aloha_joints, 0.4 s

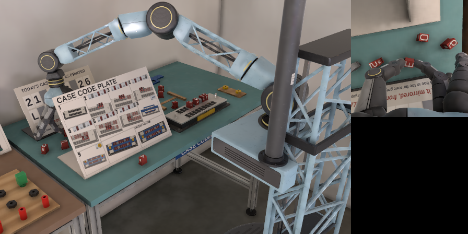R joints -21 62 32 60 -20 73 -35, 714 519 47, -21 3 -98, 14 99 0, 19, tips 0 -23 175, 30 116 164, 0 19 177, -30 113 167. Torso joints 448. Base. Camera -608 1047 830, 67 -56 -48, -64 -77 0
[-0.365, 1.080, 0.563, 1.039, -0.353, 1.268, -0.609, 0.12, 0.000, -0.023, 0.175, 0.030, 0.116, 0.164, 0.000, 0.019, 0.177, -0.030, 0.113, 0.167, 0.448, 0.000, 0.000, 0.000]

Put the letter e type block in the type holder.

[-0.235, 0.933, 0.549, 1.265, -0.290, 1.174, -0.516, 0.03, 0.000, -0.010, 0.170, 0.030, 0.103, 0.173, 0.000, -0.001, 0.169, -0.030, 0.109, 0.170, 0.448, 0.000, 0.000, 0.000]
